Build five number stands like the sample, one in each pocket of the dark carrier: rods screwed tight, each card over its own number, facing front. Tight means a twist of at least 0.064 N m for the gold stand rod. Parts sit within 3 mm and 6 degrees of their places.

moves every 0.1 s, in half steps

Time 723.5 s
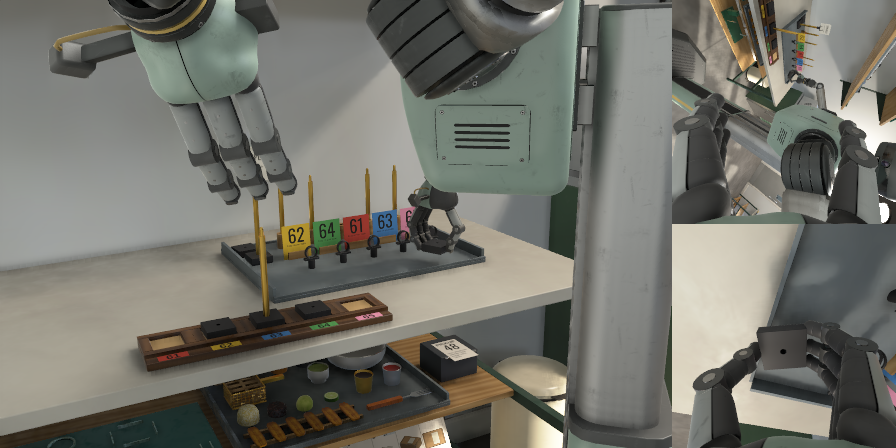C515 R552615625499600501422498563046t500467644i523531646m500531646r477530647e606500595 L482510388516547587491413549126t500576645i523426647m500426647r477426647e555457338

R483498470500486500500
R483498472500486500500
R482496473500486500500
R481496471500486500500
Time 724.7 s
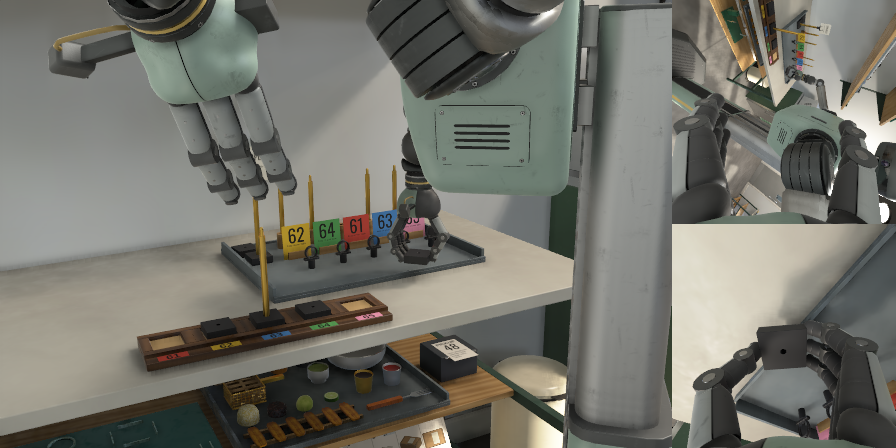C515 R540616608499600501407499536046t500467644i523531646m500530646r477530647e600500598 L482510388516547587491413549126t500576645i523426647m500426647r477426647e555457338

R482498473500486500500
R482498473500488500500
R482496473500488500500
R481496471498486501500
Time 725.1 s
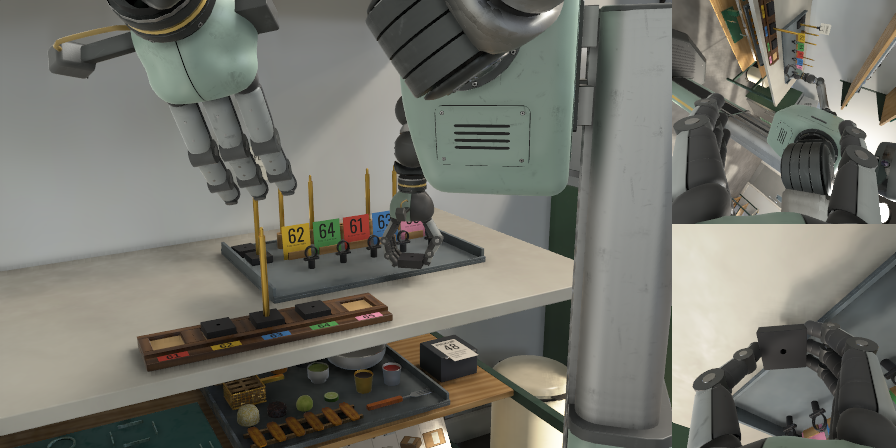C515 R535616602499600501404499527046t500467644i523531646m500530646r477530647e597500600 L482510388516547587491413549126t500576645i523426647m500426647r477426647e555457338

R481494471498486501500
R482494473500486500500
R483496472500486500500
R484498474500486500500
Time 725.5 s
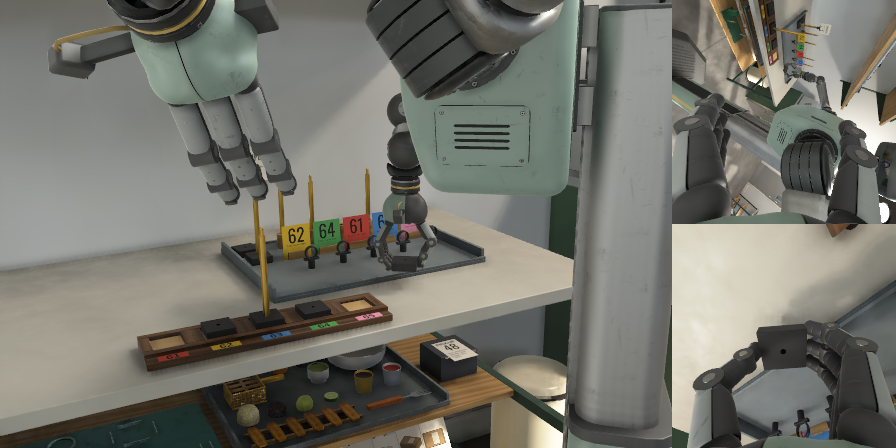C515 R531615596499600500401499517046t500467644i523531646m500530646r477530647e593500602 L482510388516547587491413549126t500576645i523426647m500426647r477426647e555457338

R482498475500486500500
R482496473500488500500
R482496473500486500500
R482498473501486502500
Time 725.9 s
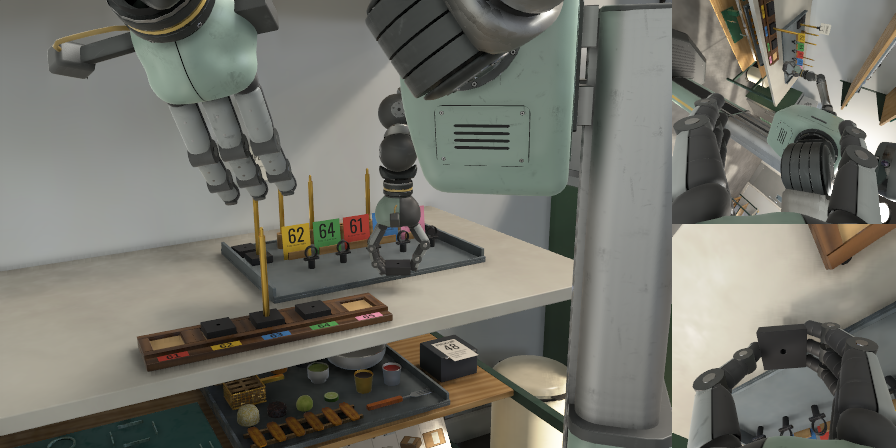C515 R527615591499600501400499506046t500467644i523531646m500530646r477530647e588501604 L482510388516547587491413549126t500576645i523426647m500426647r477426647e555457338

R483498472501486502500
R483498472500488500500
R483496472500488500500
R483496472500486500500
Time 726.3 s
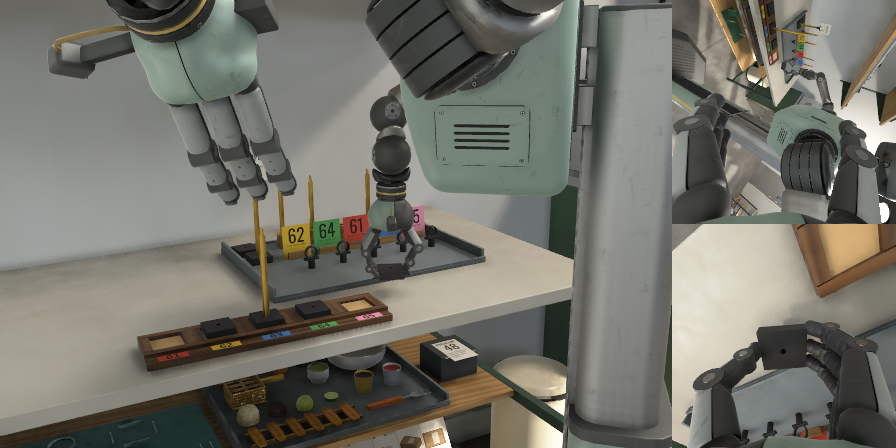C515 R523615585498600501400498496046t500467644i523531646m500530646r477530647e583501605 L482510388516547587491413549126t500576645i523426647m500426647r477426647e555457338

R484496474500486500500
R482498475500486500500
R482498473500486500500
R482498473500486500500
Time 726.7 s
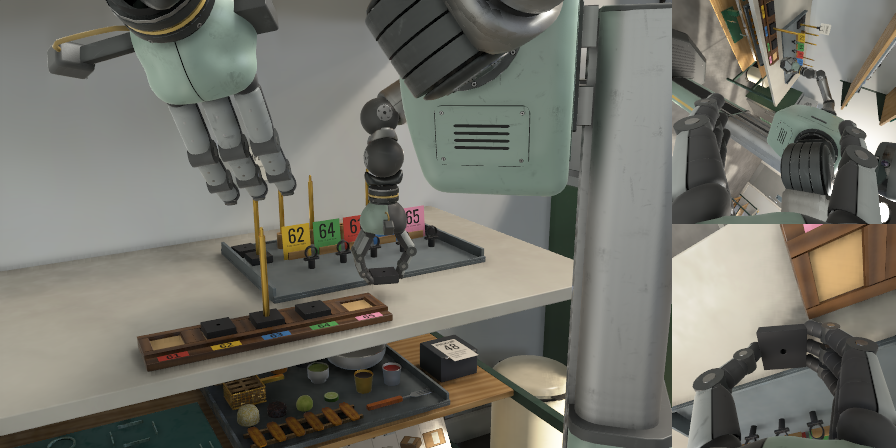C515 R519616579498600500401498486046t500467644i523531646m500530646r477530647e576502607 L482510388516547587491413549126t500576645i523426647m500426647r477426647e555457338

R482496473500486500500e463498505
R482496473500486500500
R483498472500488500500
R486500473500488500500
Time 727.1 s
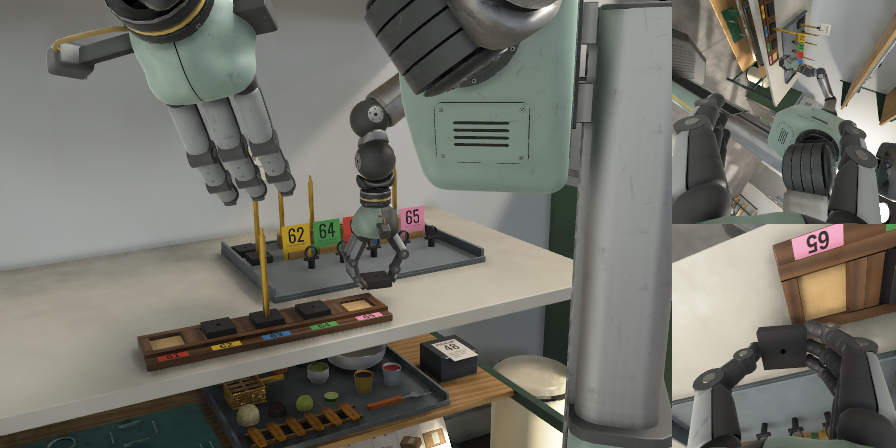C515 R515616574499600500403499476046t500467644i523530646m500530646r477530647e569502608 L482510388516547587491413549126t500576645i523426647m500426647r477426647e555456338

R483498472500488500500
R484498474500488500500
R482498475500490500500e461500502
R482498475500492500500
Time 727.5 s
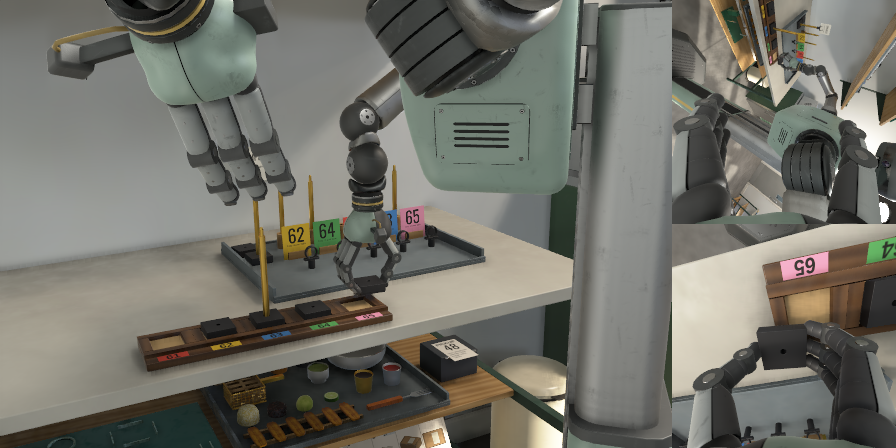C515 R511616568499600500405499468046t500467644i523530646m500530646r477530647e561503608 L482510388516547587491413549126t500576645i523426647m500426647r477426647e555456338

R482496475500492500500
R487498475500494500500
R488498477500494500500
R488498479498494501500
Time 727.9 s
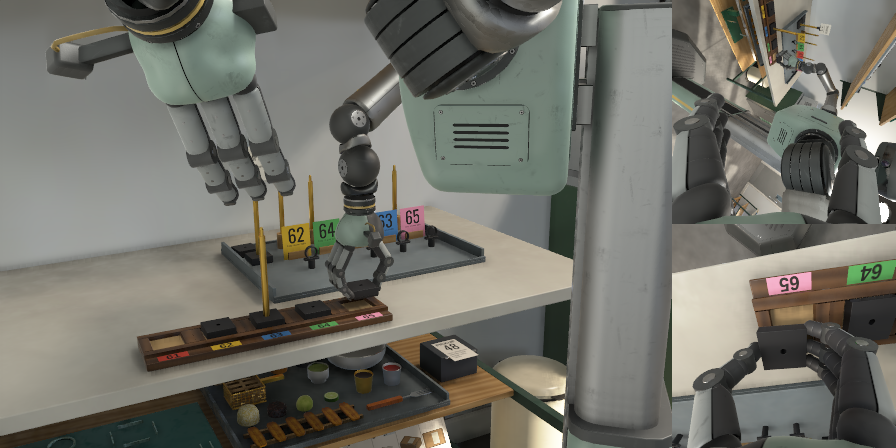C515 R507616563499600500407499463046t500467644i523530646m500530646r477530647e553504608 L482510388516547587491413549126t500576645i523426647m500426647r477426647e555457338

R489496481499494503500
R493498484501496502500
hold
hold
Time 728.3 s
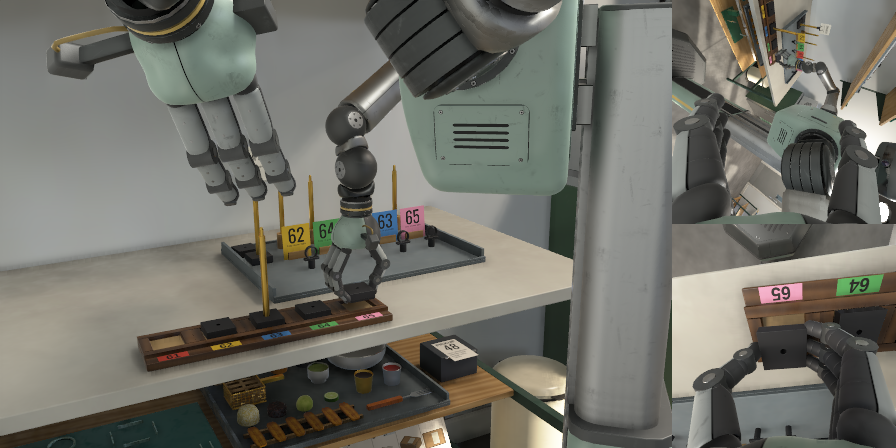C515 R506617561498600500408498461046t500467644i523530646m500530646r477530647e549505607 L482510388516547587491413549126t500576645i523426647m500426647r477426647e555457338

hold
hold
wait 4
R501498497500498500500
R499498494
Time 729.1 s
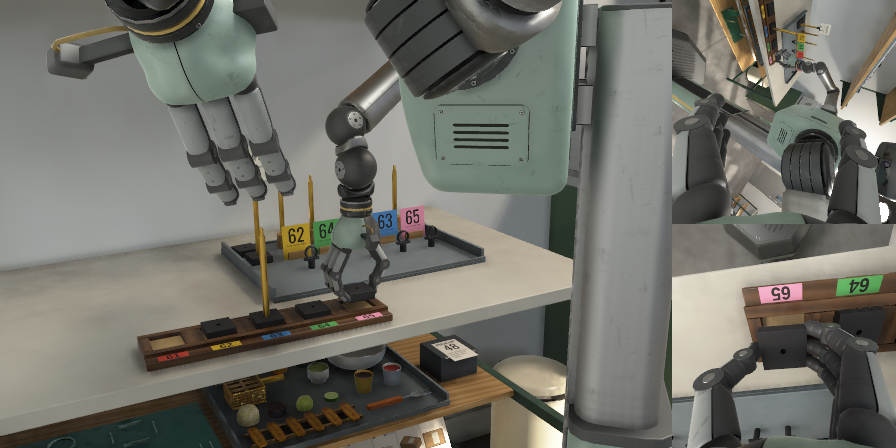C515 R506617560498600500408498460046t500467644i523530646m500530646r477530647e549505607 L482510388516547587491413549126t500576645i523426647m500426647r477426647e555457338

R499498494500498500500
R498496496
R501496497
R501496497
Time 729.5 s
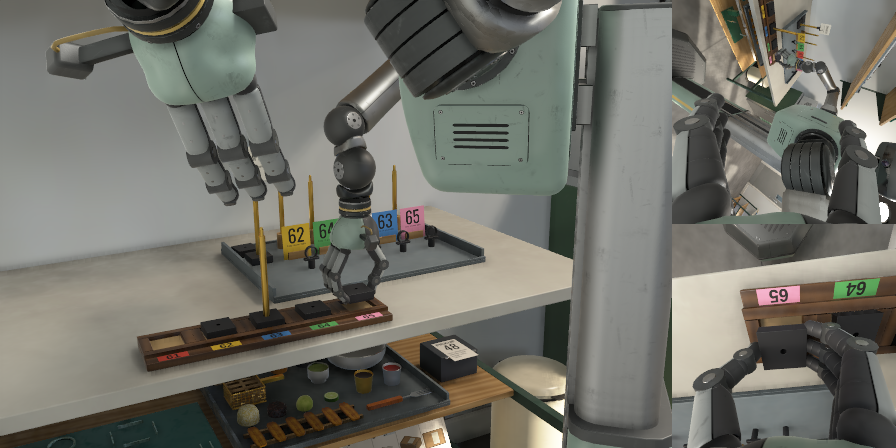C515 R505617560498600500408498460046t500467644i523530646m500530646r477530647e548505607 L482510388516547587491413549126t500576645i523426647m500426647r477426647e555457338

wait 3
R502498499
R502500499
R502502499499500498500
R502504499
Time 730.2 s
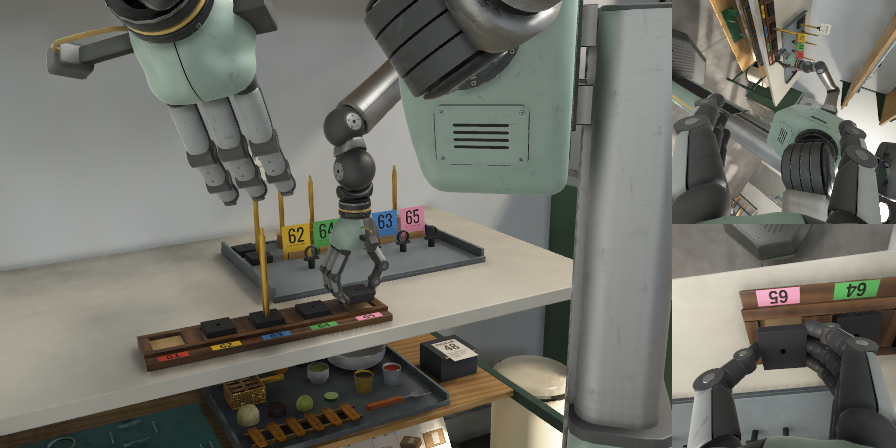C515 R505617560499600500408499460046t500467644i523530646m500530646r477530647e547505607 L482510388516547587491413549126t500576645i523426647m500426647r477426647e555457338

R502506499
R503506501499500498500
R504506500
R502506499
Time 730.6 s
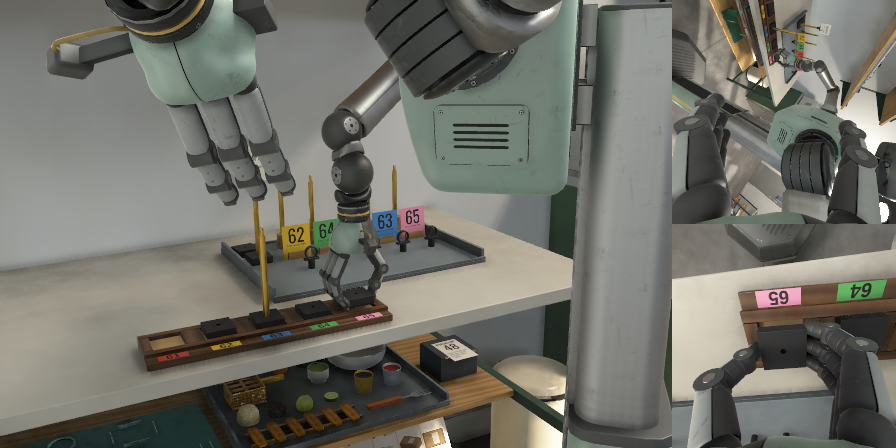C515 R505619560500600499408500460046t500467644i523530646m500530646r477530647e546506607 L482510388516547587491413549126t500576645i523426647m500426647r477426647e555457338

R502504499e493498499
hold
hold
R502502499
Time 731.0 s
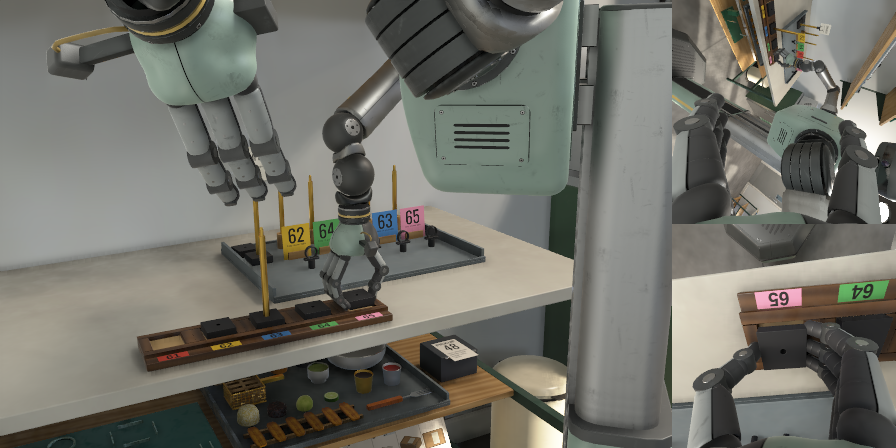C515 R505620559500600499408499460046t500467644i523530646m500530646r477530646e546506607 L482510388516547587491413549126t500576645i523426647m500426647r477426647e555457338

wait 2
R503504501t500517496i500490498m500490498r500490498
Rt500501500i500499500m500499500r500499500
Rt500499500i500501500m500501500r500501500
hold
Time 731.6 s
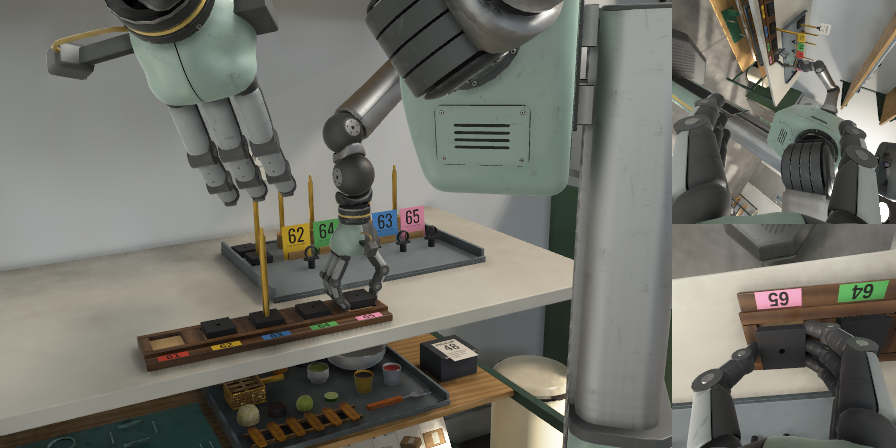C515 R505620559499600499408499460049t500464645i523531646m500531646r477530646e546506607 L482510388516547587491413549126t500576645i523426647m500426647r477426647e555457338

Rt500501500i500502500m500501500r500502500
Rt500500499i500502500m500502500
Rt500496500i500506500m500506500r500506501
Rt500494500i500508500m500509500r500509500
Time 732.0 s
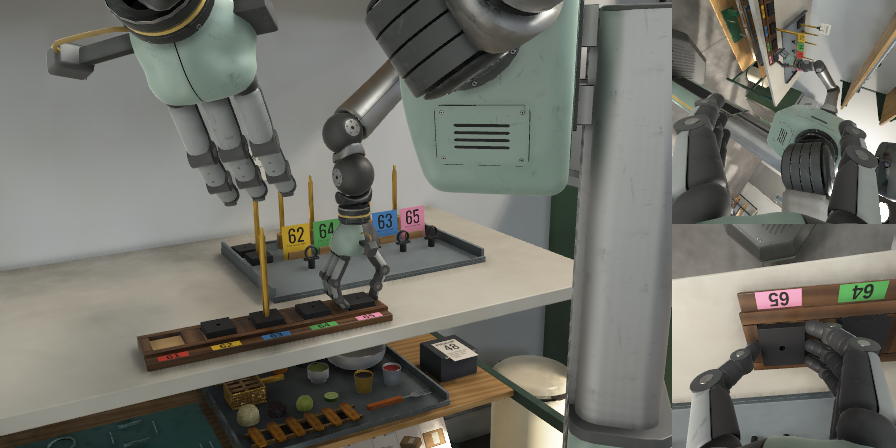C515 R505620559500600499408499460051t500463644i523533646m500532646r477531646e546506607 L482510388516547587491413549126t500576645i523426647m500426647r477426647e555457338

Rt500494501i500509501m500509501r500511501
Rt500495501i500507501m500507501r500511501
Rt500496501i500506501m500505501r500508501
Rt500497500i500504500
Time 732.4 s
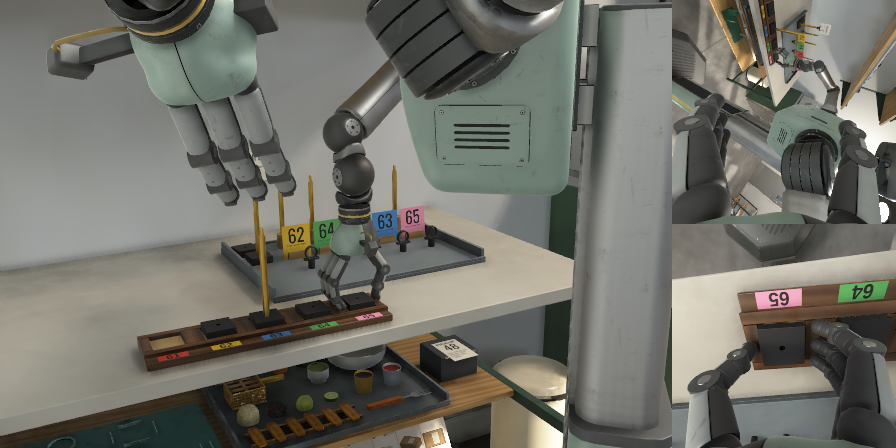C515 R505620559499600499408499460064t500458645i523540647m500539647r477540646e546506607 L482510388516547587491413549126t500576645i523426647m500426647r477426647e555457338

Rt500501500
Rt500502500m500503500
Ri500499500
Rt500502500i500497500r500502501
Rt500502500i500499500m500501500
R500500500t500509499i500496500m500495500r500496500
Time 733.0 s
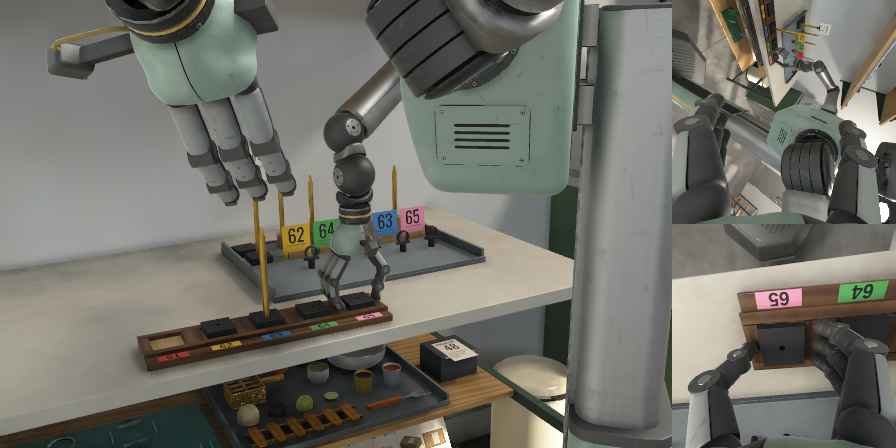C515 R505620559499600499408499460065t500459645i523541647m500541647r477540647e546506607 L482510388516547587491413549126t500576645i523426647m500426647r477426647e555457338

R500494500t500515497i500493499m500491499r500492499
R501484502t500518497i500492499m500490499r500490499
R503468501t500496500i500501500m500501500r500501500
R502458510t500490502i500503501
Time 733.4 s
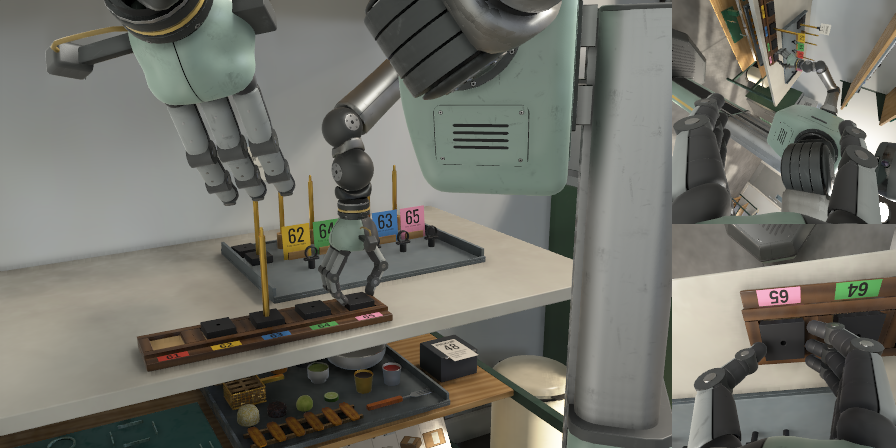C515 R505616560500600499408499460045t500470643i523535646m500533646r477533646e547504607 L482510388516547587491413549126t500576645i523426647m500426647r477426647e555457338

R502456525t500489502
R499458548502498499500
R499462572t500498500
R500466583
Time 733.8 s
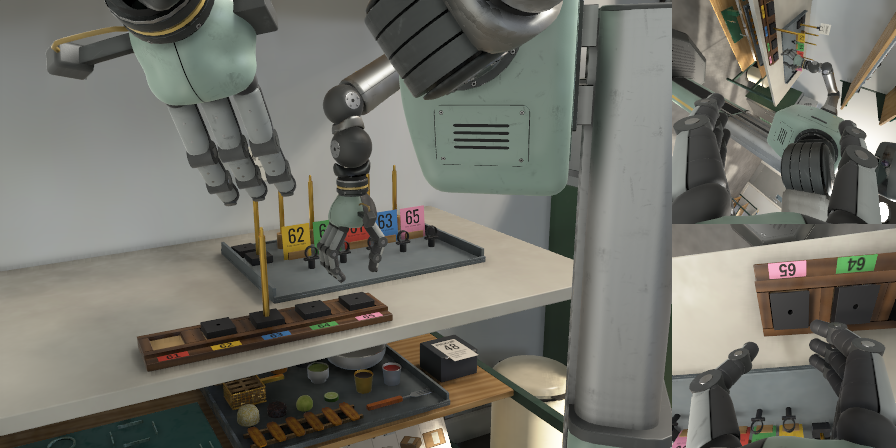C515 R505607570500600500409500459060t500460645i523538647m500538646r477538646e557500608 L482510388516547587491413549126t500576645i523426647m500426647r477426647e555457338

R498464586
R498462586502498499500
R497464589
R496468589
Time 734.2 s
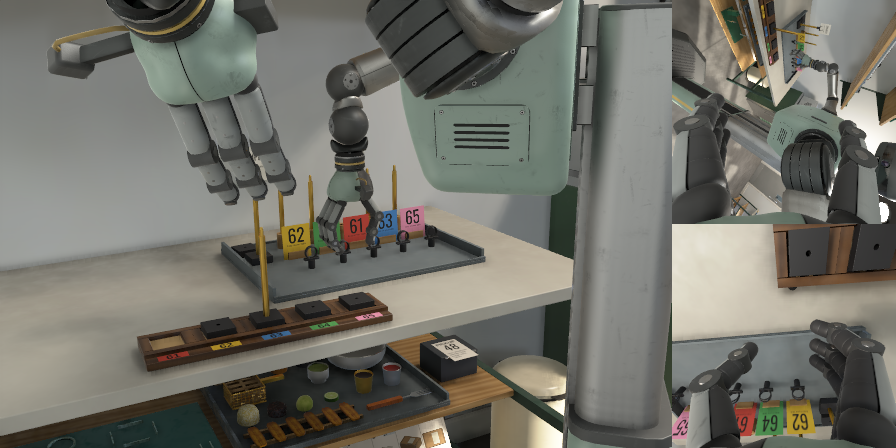C515 R504600589500600500409500458060t500460645i523538647m500538646r477538646e568499608 L482510388516547587491413549126t500576645i523426647m500426647r477426647e555457338

R492476591
R489484590
R486488592
R485488590e486490502
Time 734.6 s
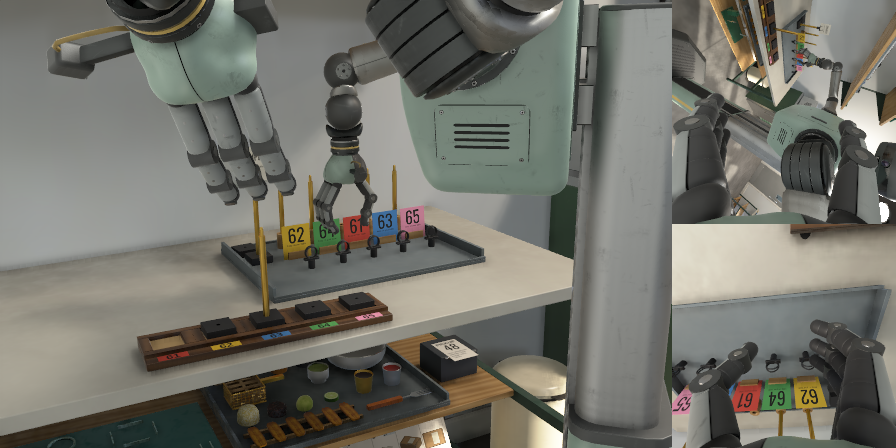C515 R502596609500600500409500458060t500460645i523538647m500538646r477538646e569498608 L482510388516547587491413549126t500576645i523426647m500426647r477426647e555457338

R488486591
R487486584
R490490577
R491490563
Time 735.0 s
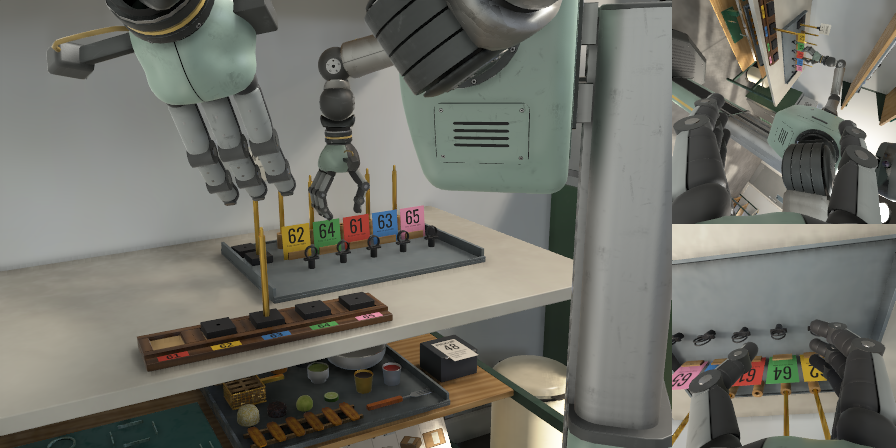C515 R499593627501600500409500458060t500460645i523538647m500538646r477538646e564496608 L482510388516547587491413549126t500576645i523426647m500426647r477426647e555456338

R491490550
R494492536
R498494521
R500496511
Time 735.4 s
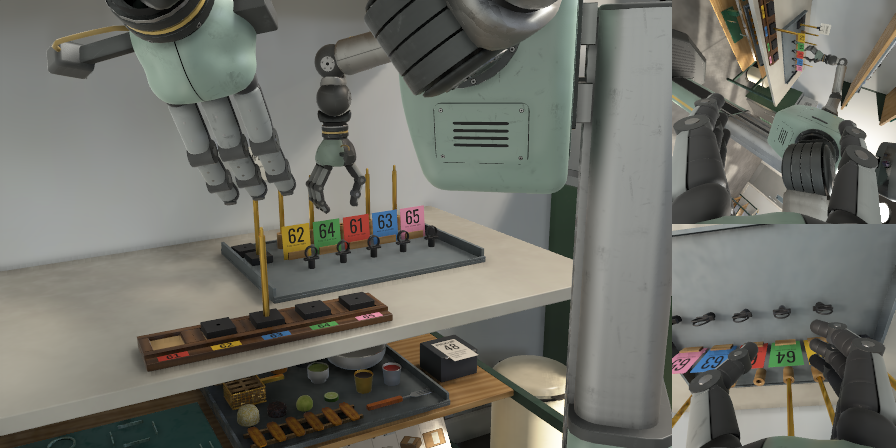C515 R497592636501600500409501458060t500460645i523538647m500538646r477538646e560496608 L482510388516547587491413549126t500576645i523426647m500426647r477426647e555456338

hold
hold
hold
hold
hold
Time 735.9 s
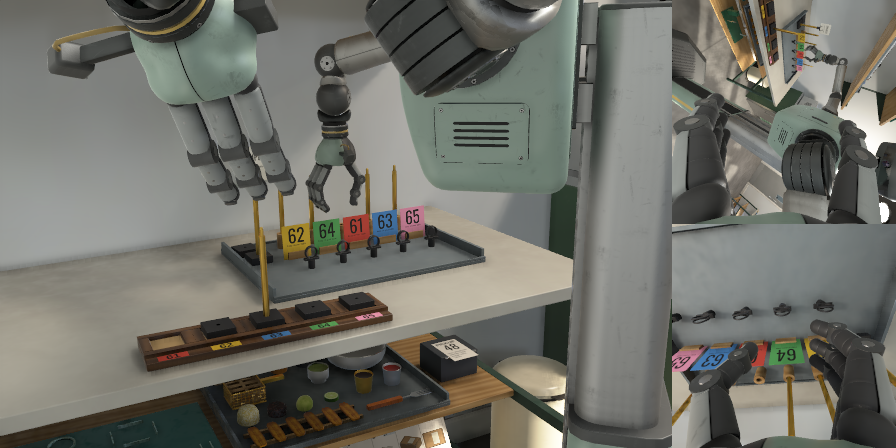C515 R497592636501600501409501458060t500460645i523538647m500538646r477538646e560496608 L482510388516547587491413549126t500576645i523426647m500426647r477426647e555456338

R502508499e502504499 L502510499e499514498
R502522499e502518499 L502524499e499530498
R501532497e502532499 L504534498e500540500
R501530497e502532499 L503530497e500534500
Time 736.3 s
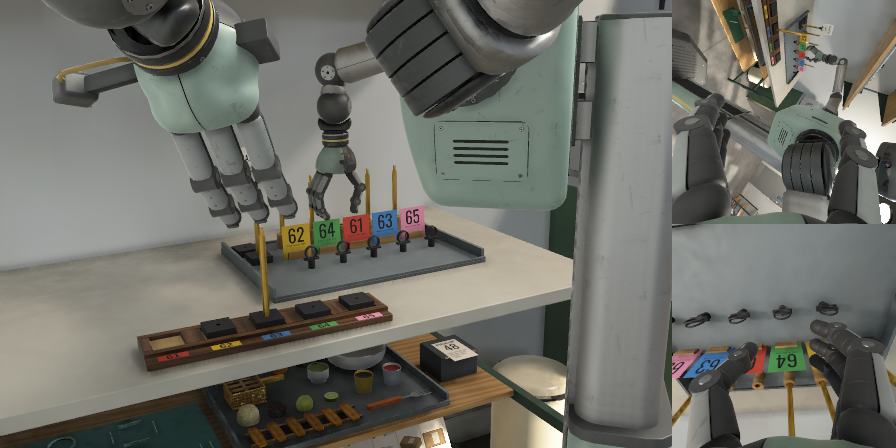C515 R497598636500600501409501458060t500460645i523538647m500538646r477538646e560500608 L482516388516547587491413549126t500576645i523426647m500426647r477426647e555461338

R502516499 L501518497
hold
hold
L504500498
hold
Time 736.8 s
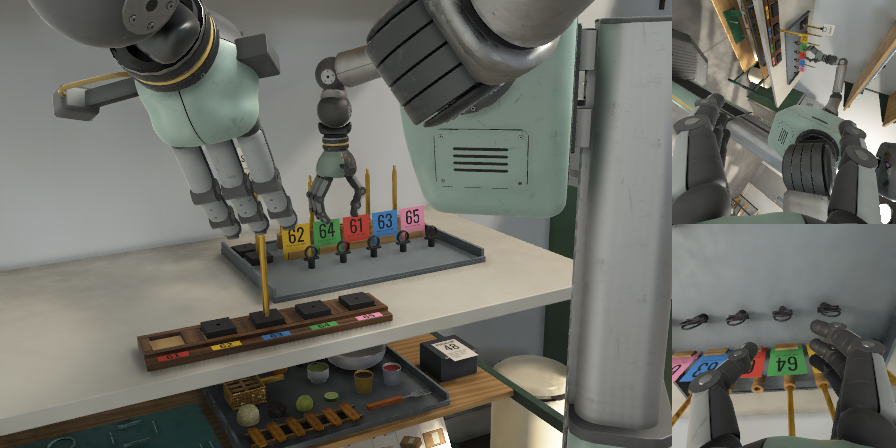C515 R497599636501600501409501458060t500460645i523538647m500538646r477538646e560502608 L482517388516547587491413549126t500576645i523426647m500426647r477426647e555463338

hold
B504495500
B513485500
B524474500
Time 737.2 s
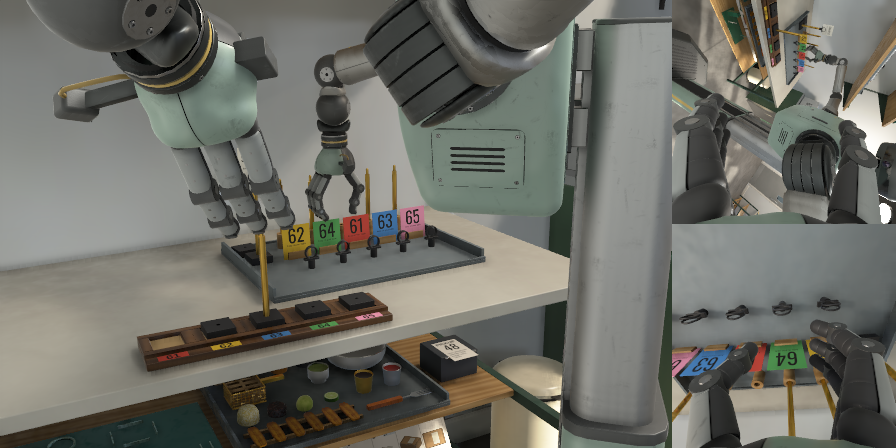C515 R496597640500600501409501458060t500460645i523538647m500538646r477538646e558502612 L481517391516546587492413548126t500576645i523426647m500426647r477426647e554463341

R496508511498500501500 B531466500
B533463500
B530466500
B522475500
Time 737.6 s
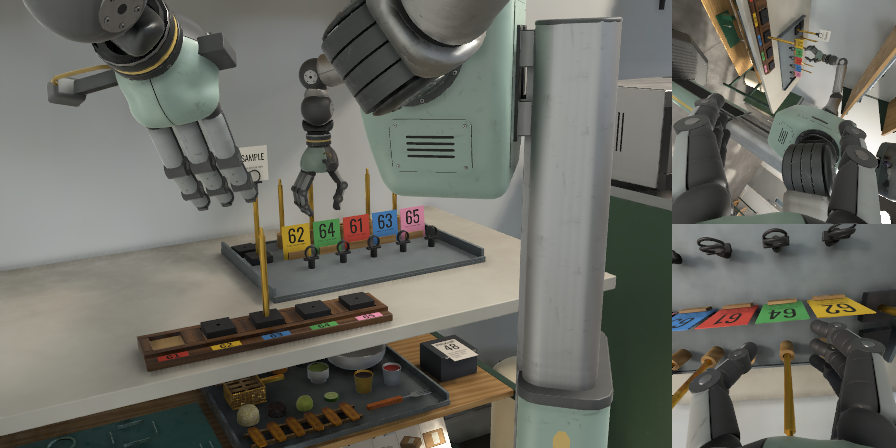C515 R486600661500600500409500458060t500460645i523538647m500538646r477538646e550502630 L471517414517548586491413549126t500576645i523426647m500426647r477426647e546463359

R507488486 B511488500
hold
hold
hold
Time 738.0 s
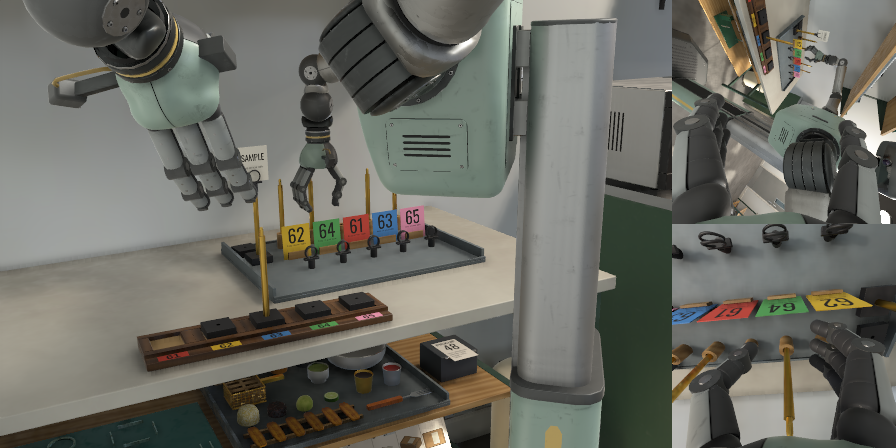C515 R487597660500600501409500458060t500460645i523538647m500538646r477538646e550502633 L472517411516547587491413548126t500576645i523426647m500426647r477426647e544462364

hold
hold
hold
hold
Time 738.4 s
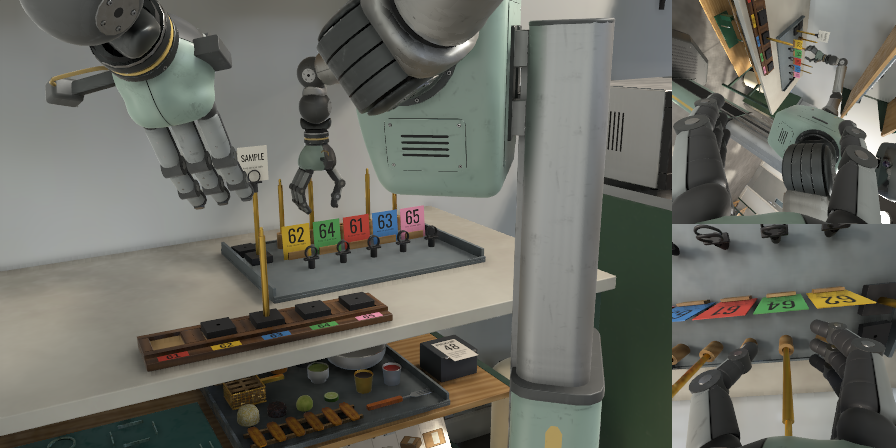C515 R486599662500600500409500458060t500460645i523538647m500538646r477538646e548502633 L470517414516547587491413549126t500576645i523426647m500426647r477426647e544463363

hold
hold
R502496499t500501500i500499500m500499500r500499500
R498500505t500505500i500495500m500496500r500496500
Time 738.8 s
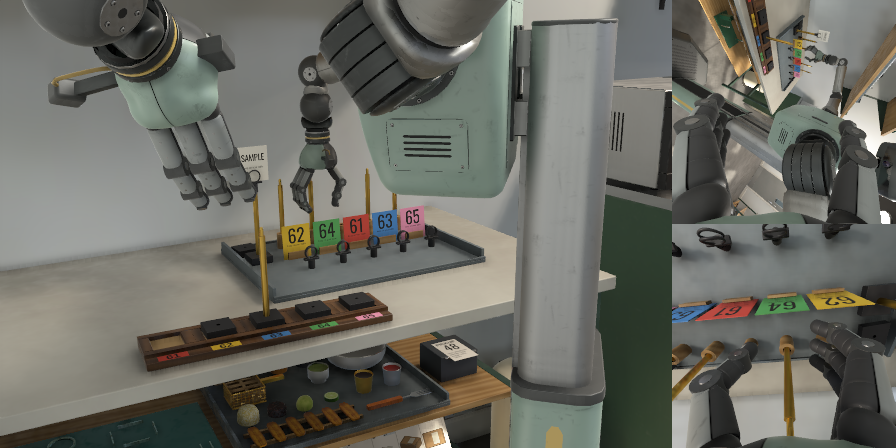C515 R486599661500600500409500458060t500460645i523538647m500537646r477538646e549502633 L471517413516547587491413549126t500576645i523426647m500426647r477426647e544463363

R494502511t500508500i500492500m500492500r500492500
R495500518t500511500i500489500m500490500r500489500
R493498525t500512499i500489499m500488500r500488500
R491498528t500503499i500498499m500499500r500499500
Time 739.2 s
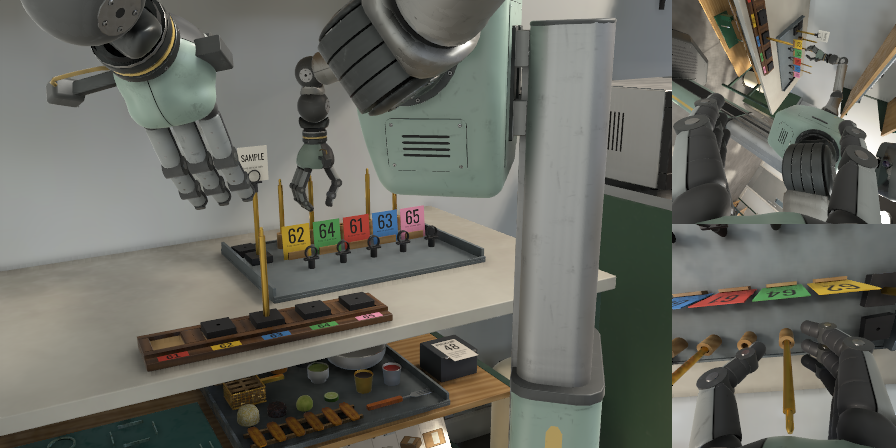C515 R484599666500600500409500458038t500471645i523526647m500526646r477526646e545502633 L471517413516547587491413549126t500576645i523426647m500426647r477426647e544463363

R489498529t500509498i500495499m500496499r500496499
R489498529t500502500i500498500m500498500r500498500
R491500524t500504500i500496500m500496500r500496500
R494500520t500503500i500499500m500499500r500498500
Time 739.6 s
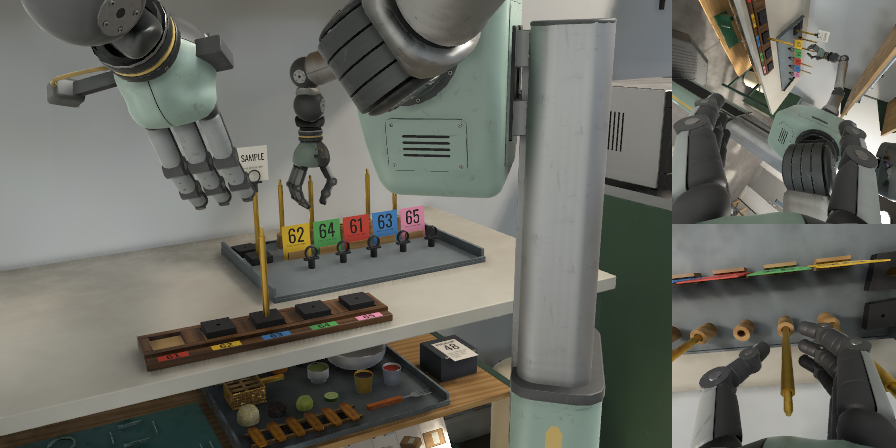C515 R482599672500600500409500458032t500475644i523524646m500524646r477524646e539502633 L471517413516547587491413549126t500576645i523426647m500426647r477426647e544463363

R499498512t500511497i500495499m500495499r500495499
R500498504t500501500i500499500m500499500r500499500
R501498502t500504499i500497500m500497500r500497500
Rt500496502i500501501m500501501r500501501
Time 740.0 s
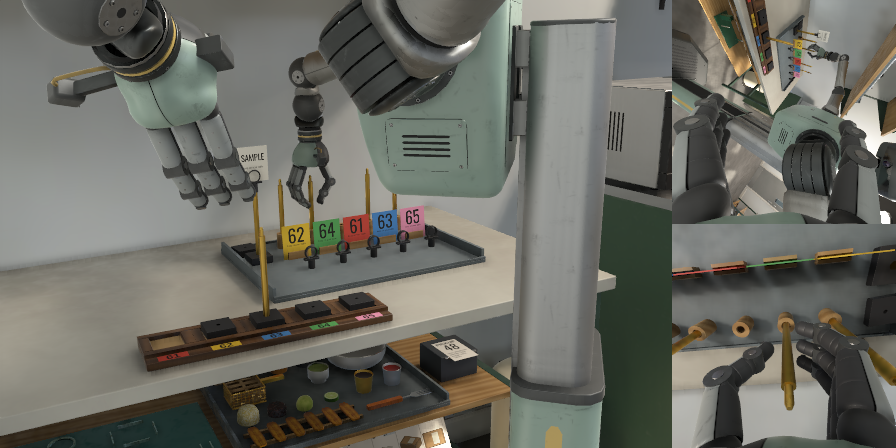C515 R481599674500600500409500458025t500479643i523521646m500522646r477521646e537502632 L471517413516547587491413549126t500576645i523426647m500426647r477426647e544463363

hold
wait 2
R500498500
R498498501
hold
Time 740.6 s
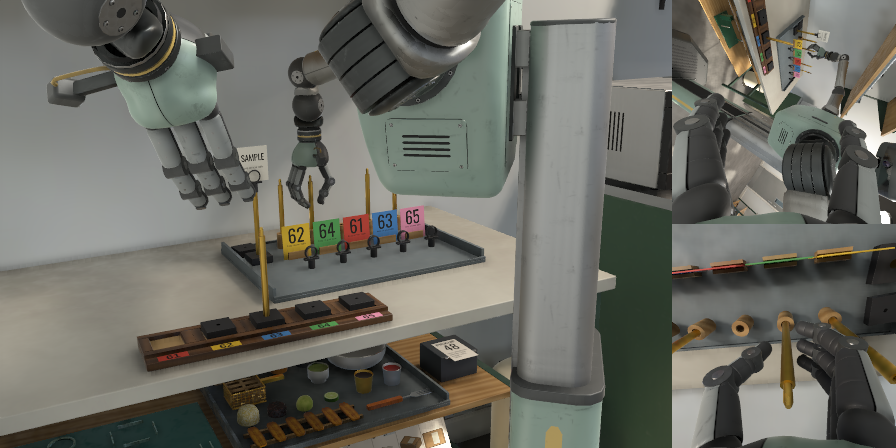C515 R481599674500600500409500458028t500476645i523522647m500523647r477522647e536502632 L471517413516547587491413549126t500576645i523426647m500426647r477426647e544463363

hold
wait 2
Rt500510500m500494501
Rt500509501m500489497
Rt500509501m500489497
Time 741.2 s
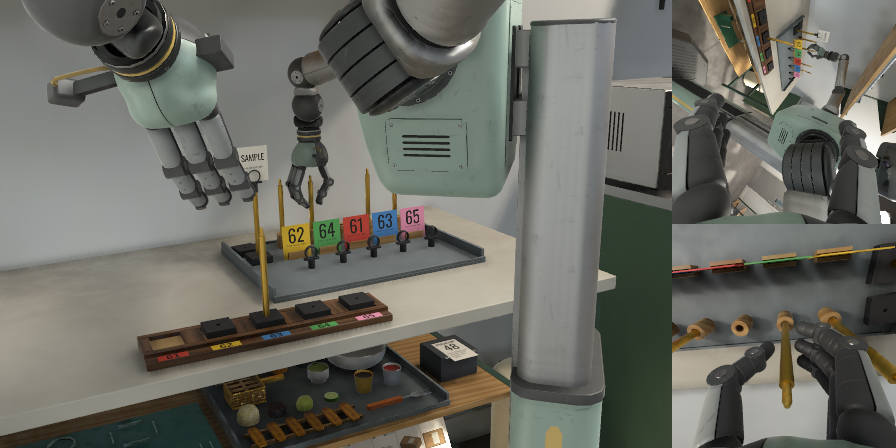C515 R481599674500600500409500458018t500482645i523522647m500518647r477522647e536502632 L471517413516547587491413549126t500576645i523426647m500426647r477426647e544463363

Rt500509500m500489496
Rm500490496
Rt500508498m500490496
Rt500511496
Rt500514495
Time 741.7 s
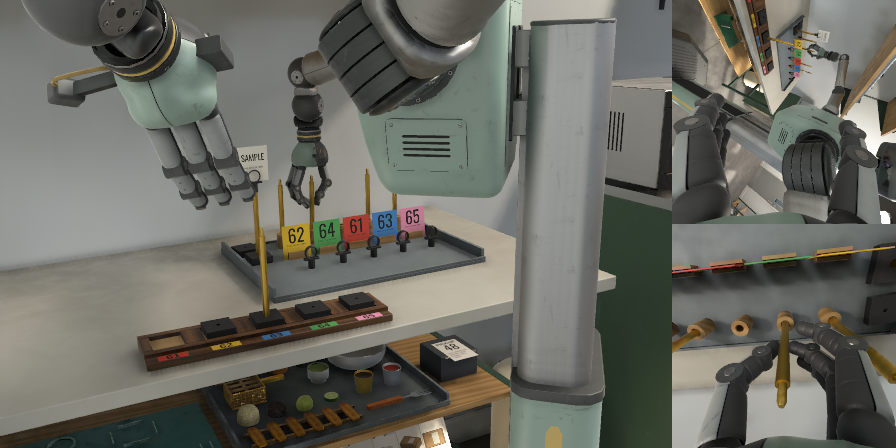C515 R481599674500600500409500458007t500488646i523522647m500512644r477522647e536502632 L471517413516547587491413549126t500576645i523426647m500426647r477426647e544463363

Rt500516493
Rt500518491m500489495
Rt500517491
hold
